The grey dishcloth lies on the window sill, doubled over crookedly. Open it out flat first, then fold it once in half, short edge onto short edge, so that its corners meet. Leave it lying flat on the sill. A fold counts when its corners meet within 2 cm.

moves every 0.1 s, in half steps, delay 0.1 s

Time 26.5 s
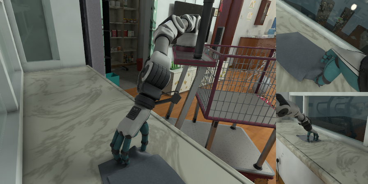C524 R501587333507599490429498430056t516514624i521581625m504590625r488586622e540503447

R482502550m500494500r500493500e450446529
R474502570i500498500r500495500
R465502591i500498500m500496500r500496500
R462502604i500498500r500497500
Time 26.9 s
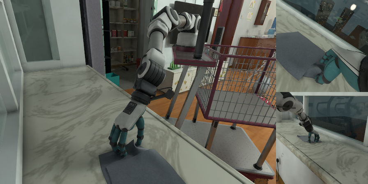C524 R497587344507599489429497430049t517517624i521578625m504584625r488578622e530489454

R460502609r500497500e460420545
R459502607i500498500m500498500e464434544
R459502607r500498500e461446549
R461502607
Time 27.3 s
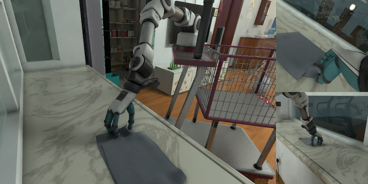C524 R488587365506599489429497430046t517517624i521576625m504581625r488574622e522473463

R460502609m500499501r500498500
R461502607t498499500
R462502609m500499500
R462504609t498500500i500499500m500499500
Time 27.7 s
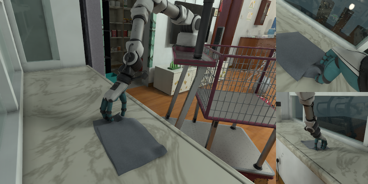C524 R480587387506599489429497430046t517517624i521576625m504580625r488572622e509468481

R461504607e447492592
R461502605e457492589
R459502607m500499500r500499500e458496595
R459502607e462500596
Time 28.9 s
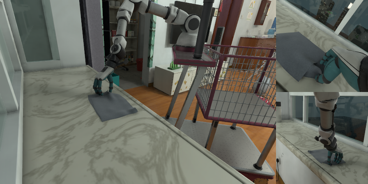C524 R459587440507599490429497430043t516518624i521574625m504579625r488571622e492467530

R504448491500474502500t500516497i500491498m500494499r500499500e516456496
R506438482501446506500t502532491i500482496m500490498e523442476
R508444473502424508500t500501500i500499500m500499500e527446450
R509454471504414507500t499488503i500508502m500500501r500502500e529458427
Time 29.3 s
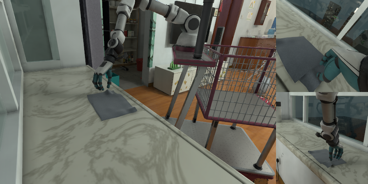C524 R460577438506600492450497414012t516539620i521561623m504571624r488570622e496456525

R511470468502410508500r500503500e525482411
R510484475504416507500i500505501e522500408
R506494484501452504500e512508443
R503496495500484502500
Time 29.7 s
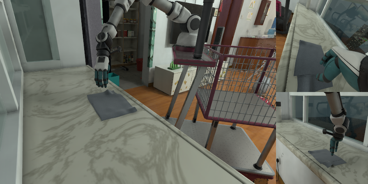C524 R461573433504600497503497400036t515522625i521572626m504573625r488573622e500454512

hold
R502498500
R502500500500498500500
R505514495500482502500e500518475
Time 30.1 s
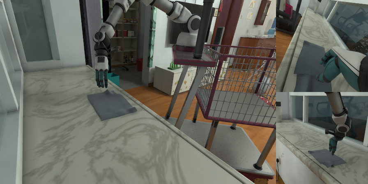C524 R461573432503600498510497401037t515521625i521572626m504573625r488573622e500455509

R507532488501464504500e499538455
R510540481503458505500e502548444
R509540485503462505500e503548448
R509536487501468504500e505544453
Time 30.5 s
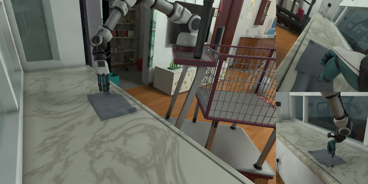C524 R462580430501600499534499406037t515521625i521572626m504573625r488573622e501463498

R506532492500478502500e503538464
R503526495500488502500e502530477
R501520498
R502512501
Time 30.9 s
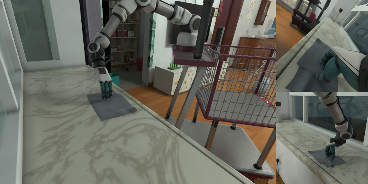C524 R463587428500600500547500412037t515521625i521572626m504573625r488573622e501469493

hold
hold
hold
R502502500t500506500i500495500m500496500r500495500
hold
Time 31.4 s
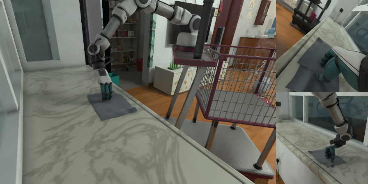C524 R463587428500600500547500412035t515522625i521572626m504572625r488572622e501470493

R500502502i500495500m500496500r500495500
Ri500498499m499500500r500495500
Rt502518495i500490497m500496499r500495500
Rt503531488i499482494m500492497
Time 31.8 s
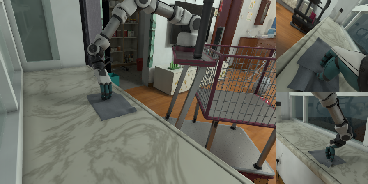C524 R463588428500600500547500412024t515528624i521567625m504569625r488565622e501470493

Rt504533486i499482494m500491497
Rt502519492i500488497m500494499r500498500
R502500501t501506498i500494499m500498500r500498500
Rt500500501i500496500m500500501r500497500
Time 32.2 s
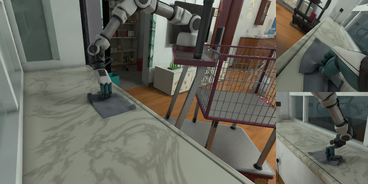C524 R463588428500600500547500412001t516545619i521560623m504562623r488563622e501470493

Rt500497502i500498500r500497500
Rt500495502i500499500m500501501r500497500
Rt500495502m500501501r500497500
Rt499495502i500501501
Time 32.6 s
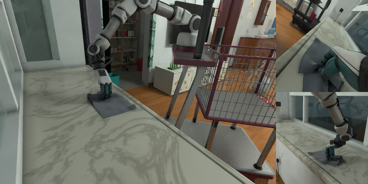C524 R463588428500600500547500412005t516541621i521559624m504562624r488559622e501470493

Rt499495502
Rt499496501i500502501m500502501
Rt500497501m500501501
Rt500498501
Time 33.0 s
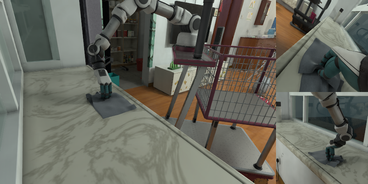C524 R463588428500600500547500412011t515535624i521559624m504562624r488558622e501470493

Rt500498501
Ri500502501m500501501
Rt500495501i500505501m500504501r500504500
Rt500488501i500511501m500509501r500511500
Rt500484501i500516501m500513501r500512500
Rt500484500i500514500m500512500r500515500
Rt499486500i501512501m500510501
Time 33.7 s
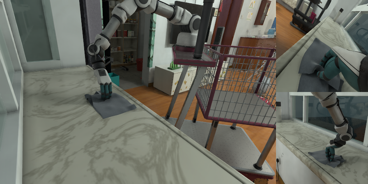C524 R463588428500600500547500412025t516528624i521567625m504569625r488567622e501470493

Rt499490499i501509500m500507500
Rt499491500i501508501m500505501
Rt500498500
Rt500503501
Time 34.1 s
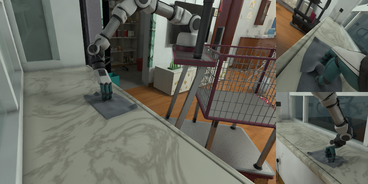C524 R463588428500600499547500412050t515513624i521578625m504578625r488577622e501470493

Rt501511499i500497500m500499500r500496500
Rt502524496i499488498m500494499
Rt503534490i499480496m500490498
Rt502524493i500483497m500491498r500496500
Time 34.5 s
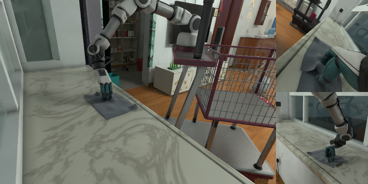C524 R463588428500600499547500412030t516529622i521573624m504575624r488574622e501470493

Rt499482504i501508502m500504502r500503500
Rt498472507i501517503m500508503
Rt498474506i501520503m500510503
Rt499490501i500515501m500507502
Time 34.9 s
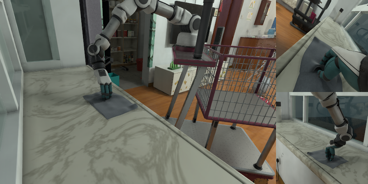C524 R463588428500600500547500412036t515522624i521572625m504574625r488576622e501470493

Rt500498500i500511501
Rt500499500
Ri500504500m499503501
R506494500i500501500
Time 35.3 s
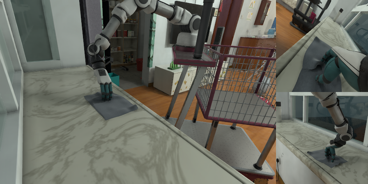C524 R463587428500600499547500412048t515517624i521582626m504578626r488576622e501470494

R509486504
R507484502t500501500i500496500m500501500
Ri500494500m501497500
R502496501i500494500m501497499
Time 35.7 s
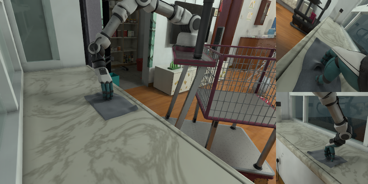C524 R464586429500600500547500412048t515517625i521581626m503580626r488576622e501467494

Rm500497499
hold
hold
hold
hold
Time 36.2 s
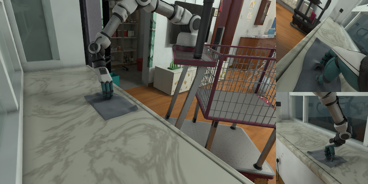C524 R464586429500600500547500412044t515517625i521577626m504576625r488576622e501467494

hold
R502496500
R505482495
R507462488
R509450485
R509452485
R508468490
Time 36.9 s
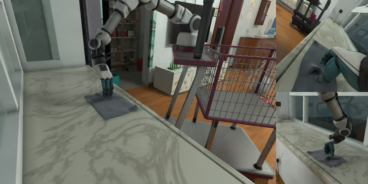C524 R465579426499600500547500411044t515517625i521577626m504576625r488576622e504461492

R505484497
hold
hold
hold
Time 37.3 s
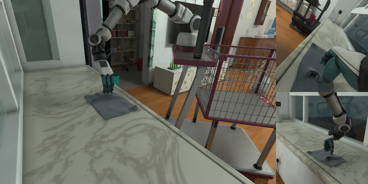C524 R466576425500600500547500412044t515517625i521577626m504576625r488576622e505460492

hold
R502496500
hold
R502494500
hold
R502496501
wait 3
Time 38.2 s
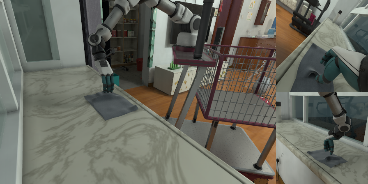C524 R466576425500600500547500412044t515517625i521577626m504576625r488576622e505460492

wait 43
R501518504500492500500t500497500i500502499m500502500r500503500
R498538509500486500500
R500544508500486500500m500502500e484548500
R501532504500490500500t500499500i500501500
R502522501
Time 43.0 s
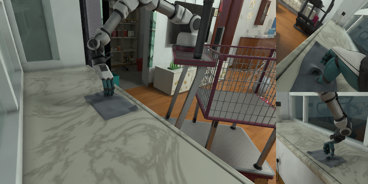C524 R466583427500600500554500416048t515515625i521578625m504578625r488579622e502468492

R502512501
R500504502500500500500
hold
R502496500
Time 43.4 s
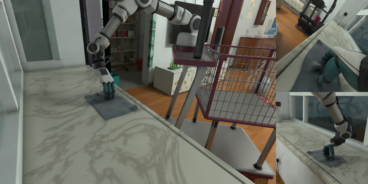C524 R465586427500600500555500416049t515515625i521579625m504579625r488579622e502470491

Rt500506500i500495500m500495500r500495500
hold
Ri500495500m500495500r500495500
Rt500505500i500496500m500495500r500494500
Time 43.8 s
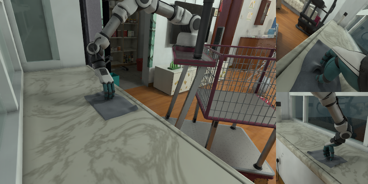C524 R466586427500600500555500416039t515520625i521574625m504574625r488575622e502469491

Rt500504500i500496500m500495500r500494500
Rt500504500i500496500m500495500r500494500
Rt500505500i500496500m500495500r500494500
Rt500505500i500496500m500495500r500494500
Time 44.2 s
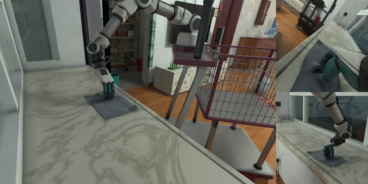C524 R466586427500600500555500416029t515525625i521569625m504568625r488567622e502469491

Rt500505500i500496500m500495500r500494500
Rt500505500i500496500m500495500r500494500
Rt500505500i500496500m500495500r500494500
Rt500505500i500496500m500495500r500494500
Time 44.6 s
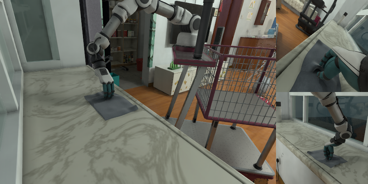C524 R466586427500600500555500416019t515530625i521565625m504562625r488561622e502469491

Rt500505500i500496500m500495500r500494500
Rt500505500i500496500m500495500r500494500
Rt500505500i500496500m500495500r500494499
Rt500506500i500495500m500495500r500494499
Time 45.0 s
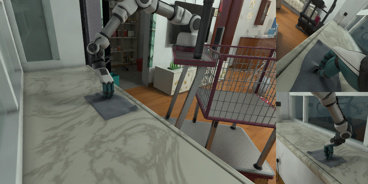C524 R466586427500600500555500416006t515537625i521560625m504556626r488552622e502469491

Rt500506500i500495500m500494500r500495500
Rt500506500i500495500m500494500
Rt500507499i500494500m500493499r500498500
Rt500506499i500494499
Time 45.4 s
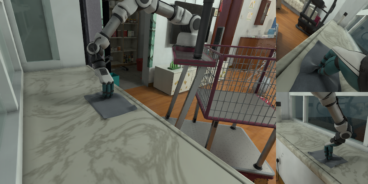C524 R466586427500600500555500416000t515539626i521556626m503552627r488547622e502469491

Rt500504498i500492498m501496498
Ri500492498
Rt502523492i499488496m502491496
Rt504539482i498481491m501486493
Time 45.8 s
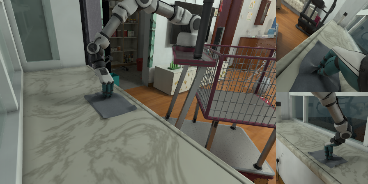C524 R466586427500600500555500416000t515537626i522551626m504551627r487547622e502469491

Rt507551470i497474485m502482490
hold
hold
hold
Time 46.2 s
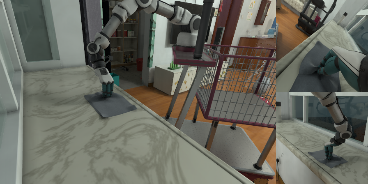C524 R466586427500600500555500416000t516540626i521552626m503549626r487547622e502469491

hold
hold
R505480495
R509460487
R511450485
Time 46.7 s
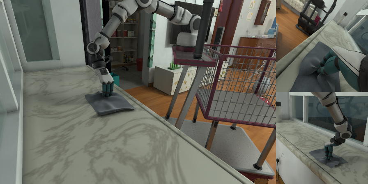C524 R466583426500600500555500416000t516540625i521553626m503548626r487547622e503467491

R511454487
R506470492
hold
hold
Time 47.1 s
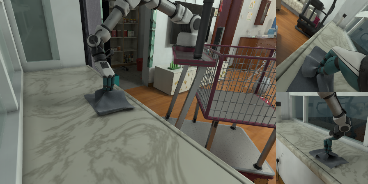C524 R467576423500600500555500416000t516540625i521553626m503548626r487547622e505462490

hold
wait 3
R502496500
hold
R511482487
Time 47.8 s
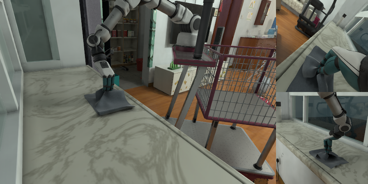C524 R467576423500600500555500416000t516540625i521553626m503548626r487547622e505462490

R527452458
R541428432e532462473
R546418422e538458470
R549418424e541462467
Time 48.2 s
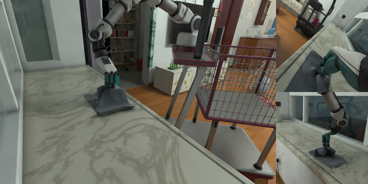C524 R473566414500600500555500416000t516540625i521553626m503548626r487547622e511455485

R549420424e543466466
R549426424
R547438426
R549460424
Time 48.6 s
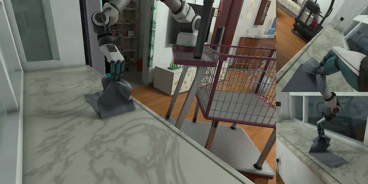C524 R483551397500600500555500416000t516540625i521553626m503548626r487547622e521449477

R549500426
R554532427
R554546429
R554552429
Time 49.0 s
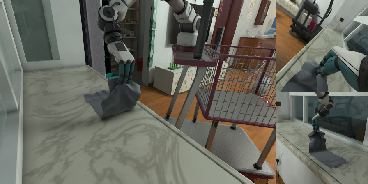C524 R493552381500600500555500416000t516540625i521553626m503548626r487547622e526455467

R556558426
R554560427
R556564426
R551560431
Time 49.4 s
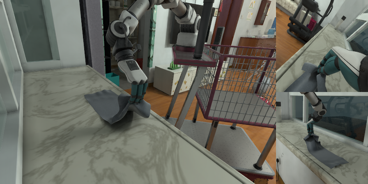C524 R505565365500600501555500416000t516540625i521553626m503548626r487547622e532470456

R547550441
R537538451
R527526466
R515514480t505544474i498475487m503487492r500501500
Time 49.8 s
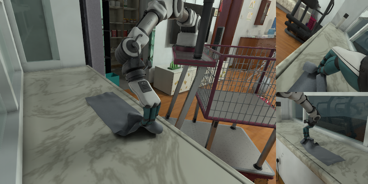C524 R513576353500600501555500416000t516540625i521553626m503548626r487547622e538484449

R508502492t502527487i499487493m502497496r500506500
Rt499502497i500503499m501510500r500507499
Rt499491499i500509500m501513500r500511500
Rt498488499i499508499m501513499r500509500
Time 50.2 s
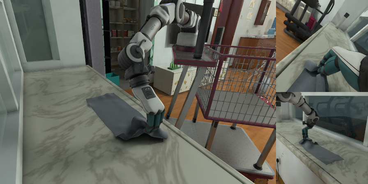C524 R515577352500600500555500416000t516542624i522556626m504553625r488553621e538485448

Rt499488500i499507499m501509499r500508501
Rt500496501i500502500m500503500
Rm500499501
R502490501t500495500i500506500m500505500r500508500
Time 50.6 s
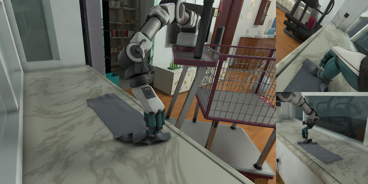C524 R515577352500600500555500416018t515530624i521563625m504564625r488562622e538485448

R502478501i500506500
R500464500t500495500m500505500
R500454502
R502458501
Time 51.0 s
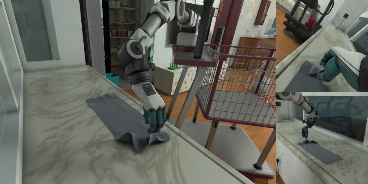C524 R514573351500600500555500416028t515525624i521569625m504569625r487569622e539481449

R502476501
hold
hold
hold
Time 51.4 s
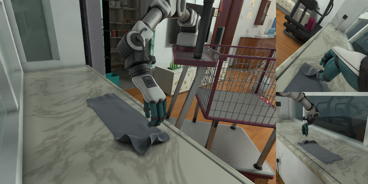C524 R515569352500600500555500416029t515525625i521569625m504569625r487569622e539479449

R487522516498500499500t500507500i500495500m500495500r500495500
R474546529493502496500
R471556532492504494500i500495500m500495500r500495500
R479548524493502496500t500505498i500497499m500498499r500497500
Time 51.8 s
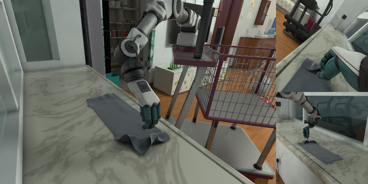C524 R510577356503600496554496416018t515531625i521564625m504564625r487565622e534482452

R486544518t501514496i500492498m500496499
R491538513498502499500t500499500i500499500m500499500
R500532506
R500526502t499488502i500508501m500505500r500504500
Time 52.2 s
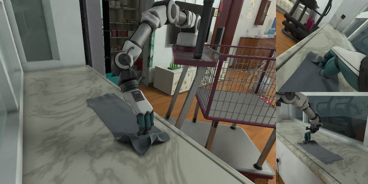C524 R508586358504600494553493415012t515535624i521561625m504562625r487563622e531488453

R505514497m500505500
R508502492t500493500i500506500m500506500r500505500
R510502489t500489500i500507500m500507500r500507500
R511502487t500491500i500505500
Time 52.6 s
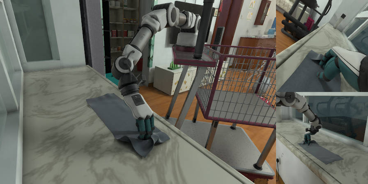C524 R509587357504600495553493415029t515525624i521569625m504569625r487569622e532491452

R513502486t500485500i500509500m500510500r500510500
R513500486t499489500i500505500m500506500r500506500
R511500487t500484499i500511500m500511500r500511500
R511500487t500489499i500506500m500505500r500506500
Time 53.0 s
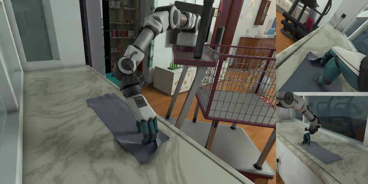C524 R511587353504600495553493415052t515511624i521578625m504578625r487579622e534493450

R511500487t500484499i500512500m500511500r500512500
R511500487i500508500r500507500
R511500487t500484499i500512500m500515500r500512500
R511498487t500490499i500507500m500508500r500507500
